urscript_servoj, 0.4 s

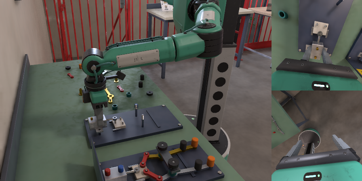R joints 94 64 -67 120 -74 112 -116, 456 -321 1144, -1 0 -100, -9 -100 0, 110. L joints 80 75 -86 69 90 -84 10, 559 688 918, 0 0 -100, -27 96 0, 37. Torso joints 630. Base. Camera 471 1393 1397, -5 -88 -47, -100 6 0
servoj([1.6357, 1.1249, -1.1665, 2.0886, -1.3000, 1.9536, -2.0282]) # right
rq_move(0) # right
servoj([1.3987, 1.3051, -1.5054, 1.2076, 1.5647, -1.4605, 0.1751]) # left
rq_move(168) # left
set_torso([0.630])
set_base([0.000, 0.000, 0.0000])

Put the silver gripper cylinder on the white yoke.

servoj([1.3889, 1.3047, -1.5060, 1.2081, 1.5650, -1.4490, 0.1762]) # left
rq_move(255) # left
set_base([0.000, 0.000, -0.0001])
